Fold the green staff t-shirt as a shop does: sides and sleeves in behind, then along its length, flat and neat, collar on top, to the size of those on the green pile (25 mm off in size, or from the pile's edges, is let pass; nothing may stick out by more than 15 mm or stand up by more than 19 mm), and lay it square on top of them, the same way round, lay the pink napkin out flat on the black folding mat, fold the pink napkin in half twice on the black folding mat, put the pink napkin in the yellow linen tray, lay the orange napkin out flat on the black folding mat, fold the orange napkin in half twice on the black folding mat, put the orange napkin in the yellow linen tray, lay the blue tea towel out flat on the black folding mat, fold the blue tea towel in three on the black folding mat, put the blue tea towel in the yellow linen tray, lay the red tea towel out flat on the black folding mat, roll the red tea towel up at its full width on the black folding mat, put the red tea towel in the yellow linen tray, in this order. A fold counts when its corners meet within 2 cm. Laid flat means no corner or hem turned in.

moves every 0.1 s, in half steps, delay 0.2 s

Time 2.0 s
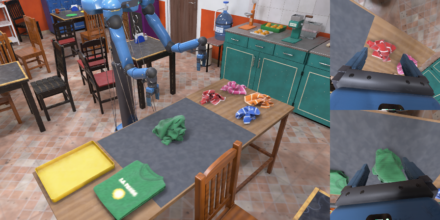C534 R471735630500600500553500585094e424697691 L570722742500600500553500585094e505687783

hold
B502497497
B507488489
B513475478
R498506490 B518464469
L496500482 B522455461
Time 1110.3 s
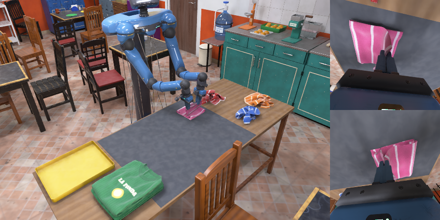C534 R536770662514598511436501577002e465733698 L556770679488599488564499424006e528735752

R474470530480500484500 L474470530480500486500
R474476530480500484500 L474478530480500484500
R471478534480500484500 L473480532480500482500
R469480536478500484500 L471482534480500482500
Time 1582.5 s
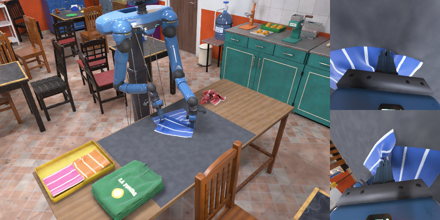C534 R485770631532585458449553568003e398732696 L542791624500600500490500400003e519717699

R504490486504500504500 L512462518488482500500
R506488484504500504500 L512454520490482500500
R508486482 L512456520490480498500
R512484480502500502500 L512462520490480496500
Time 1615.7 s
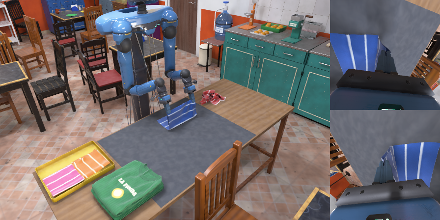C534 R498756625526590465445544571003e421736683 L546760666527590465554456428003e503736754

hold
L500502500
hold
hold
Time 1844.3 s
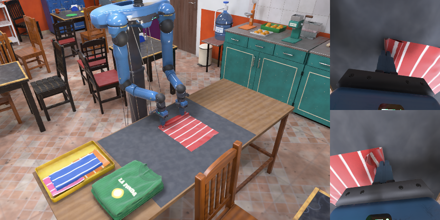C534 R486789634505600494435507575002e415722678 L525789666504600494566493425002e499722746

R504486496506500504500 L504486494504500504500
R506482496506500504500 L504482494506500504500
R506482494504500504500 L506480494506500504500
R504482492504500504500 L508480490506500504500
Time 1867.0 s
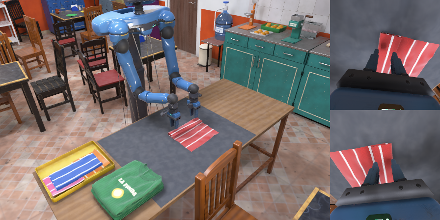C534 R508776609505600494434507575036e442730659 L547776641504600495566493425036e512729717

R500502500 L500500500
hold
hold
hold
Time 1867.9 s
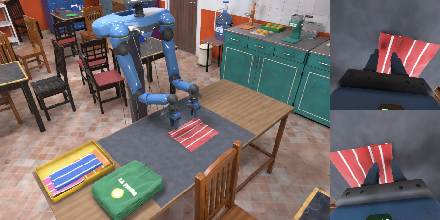C534 R508777609504600496434506575036e443734658 L547776641503600496566495425036e513733715

R504512494504500504540 L504516496504500502529
R502514496504500502529 L504516498502500502500
R500514498 L502518500502500502500
R500520500502500502500 L500522500502500502500
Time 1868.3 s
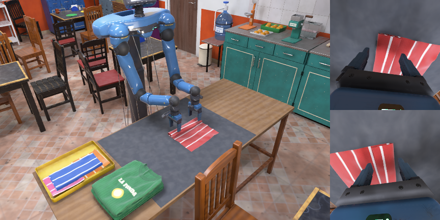C534 R509779607501600499435501576079e445733656 L548779640502600499565498424093e514731713

R500526502 L500526500
R500528502 L500528500
R500528502 L500528500
R500522500 L500522500
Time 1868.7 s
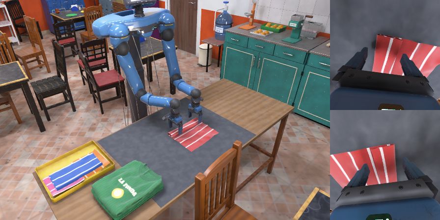C534 R509784607500600501435499576094e446732655 L548784640500600500565500424094e515731712

R498516500 L500516500
R500510500 L500510500
R500508500 L500506500
hold
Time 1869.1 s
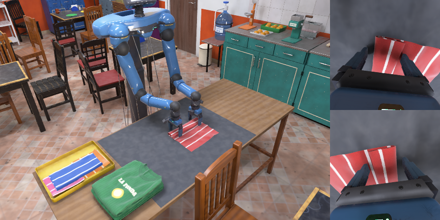C534 R509789607500600501435499576094e446733655 L548789639500600500565500424094e515731712

hold
R500498500500500500495 L498500502500500500495
hold
hold
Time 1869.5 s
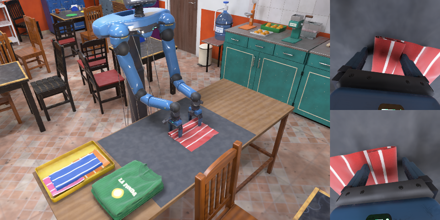C534 R509790607500600501435499576094e446733655 L548790639501600500565500424094e515731712

hold
R498500502500500500494 L500500500500500500494
L498498502
R496500504500500500495 L496498504500500500495
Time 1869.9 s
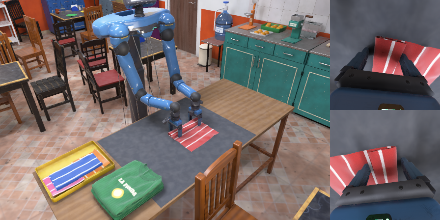C534 R509790607500600501435499576089e446733655 L548790640501600500565500424089e515731712

R496500506 L496500506
R494500506500500500494 L494500504500500500494
R494498506 L494498504
R494500506500500500494 L496498506500500500494
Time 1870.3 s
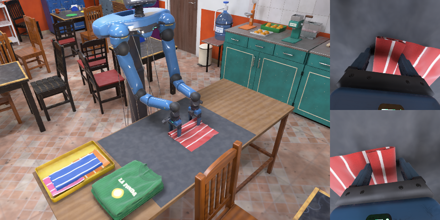C534 R509790608500600501435499576078e445733656 L548790640500600500565500424078e514732713

R496500506 L496500506
R496500506500500500495 L496500506500500500495
R496500506 L496500506
R496498504500500500494 L496500506500500500494
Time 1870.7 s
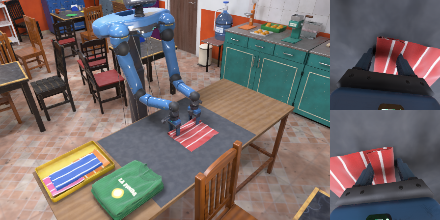C534 R508790609500600501435499576066e444734657 L546790641500600500565500424066e513732714

R496498504 L494500504
R496500506 L494500504
R496500506 L496500506
R496500504
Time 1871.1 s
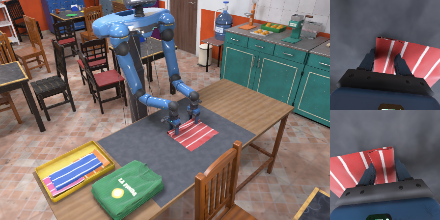C534 R507790610500600501435499576055e443734658 L546790643501600500565500424055e513733716

hold
R498498500
hold
hold
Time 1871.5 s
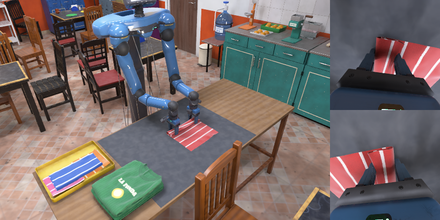C534 R506790611500600501435499576055e442735659 L545790643501600500565500424055e512733716

hold
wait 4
R500498500492500492504 L502498500492500494504
R502494498484500486500 L502496498486500488500
R500490500482500486500 L498490500482500484500
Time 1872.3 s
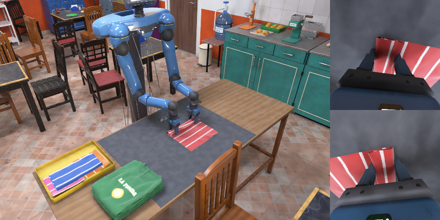C534 R506790611501600500435501576055e442735659 L545790643501600499565499424055e512733716

R498488500482500486500 L498486502482500484500
R498488502484500484500 L500486502482500486500
R500488502484500484500 L500488500482500486500
R500488500482500486500 L498488500484500484500
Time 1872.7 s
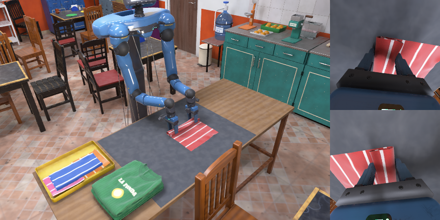C534 R506788611512598487436518574059e435737664 L545788643512598486564481425059e508736724

R498490502484500486491 L496490502484500486490
R496492506490500492500 L496492506490500492500
R494496508496500498482 L494496508496500498490
R492498508 L492498508500500500500
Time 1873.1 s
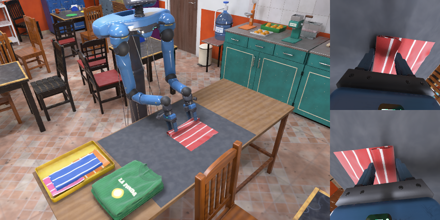C534 R506785611522594476438533571059e427739670 L545786644522594475561466429059e504739732

R492498508500500500474 L492498508
R494498508 L494498508500500500483
R496498506 L496498506
R498500504502500500500 L498500502502500502500
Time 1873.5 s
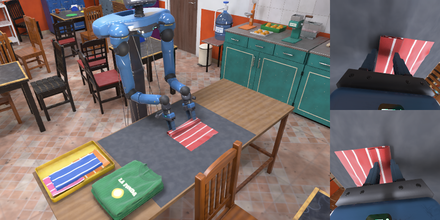C534 R504785613523594474439534571032e425740672 L543785645523594474561465429049e503739735

R498502502504500502500 L500502500504500502500
R500506498506500506500 L500506500506500504500
R500510498508500508500 L500512500508500508500
R500516498510500508500 L502516500510500508500
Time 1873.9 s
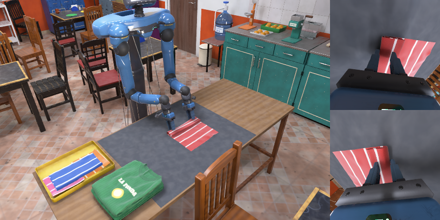C534 R504785614522595476438532572032e425740672 L543785646522595476562467428033e503739735

R500516500510500508500 L502516500510500508500
R500514502510500508500 L500512500510500508500
R500510500508500508494 L498510500508500508493
R498506500506500506500 L500506500506500506500
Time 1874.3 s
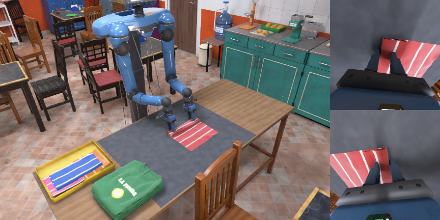C534 R504788614516597483436523574032e428739669 L543789646516597483563477426033e505738731

R500502502504500502487 L500502502504500502487
R498500504502500502500 L498500502502500502500
R498498504504500504481 L496500504504500504490
R498498504504500504500 L498500504506500504490
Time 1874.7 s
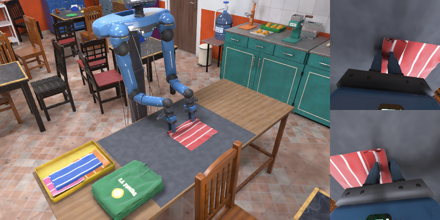C534 R504790614512598487436518575027e431738667 L543790646512598487564482425020e506737728

R498500502504500504493 L498502502506500504494
R498500502506500504493 L498502504506500504500
R498502502506500504500 L498504504506500504500
R498500502504500504500 L496504504506500506500
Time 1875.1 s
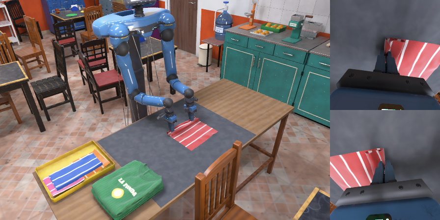C534 R503789615509599490435513575008e432738666 L542789646510599490564486425008e507737726

R496500502504500506500 L496504506
R496500502504500504500 L496504506504500504500
R496500502504500504500 L496504504504500504500
hold
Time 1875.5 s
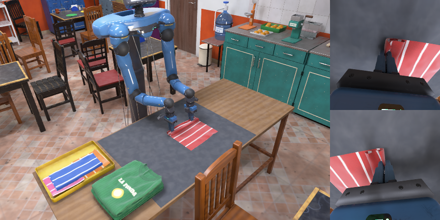C534 R503789615506600494435509575008e434738665 L542789647507600493565490424007e508737725

L500502502502500502500
hold
hold
R500498500502502502500 L500500500504500502500
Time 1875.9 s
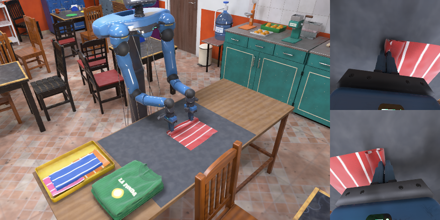C534 R502789615505600495435507575008e435737665 L542789647505600494565492424007e508736724

R500494498504502504500 L500496500
R502488496506500504500 L502490498504498504500
R504484496506500504500 L504484496506498504500
R506482494504500504500 L506482494506500504500
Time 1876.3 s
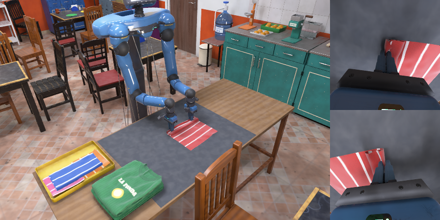C534 R502788615503600497435504576007e436737664 L541788647504600496565494424006e508736723

R508482492504500504500 L506482494506500504500
R508482492508500508500 L508480492508500508500
R512482488512500510500 L510482488512500510500
R514484484514500512500 L514484484514500512500
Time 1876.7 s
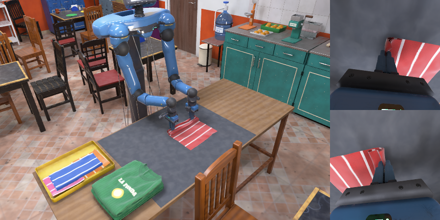C534 R504784614500600501435499576007e439736661 L543784646500600501565500424005e511734719

R514488482514500512500 L516488480514500512500
R516492480512500510500 L516492480512500510500
R516494480512500510500 L516494482510500510500
R514496482510500510500 L514496484510500508500
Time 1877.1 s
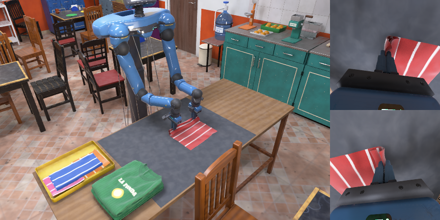C534 R507781610491599511436486575007e448731653 L546782642491599511565514425005e516729709

R514496484510500508500 L514498484510500508500
R516500482508500506500 L516500482508500508500
R518506480506500506500 L520502478508500506500
R516506482506500506500 L518506480506500506500
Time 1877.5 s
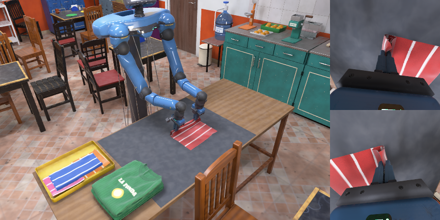C534 R510781606484597519437475574007e456725646 L549781638484597518563524427005e522723700

R512504486506500506500 L512506486506500504500
L506502494504500502500
R500500498
hold
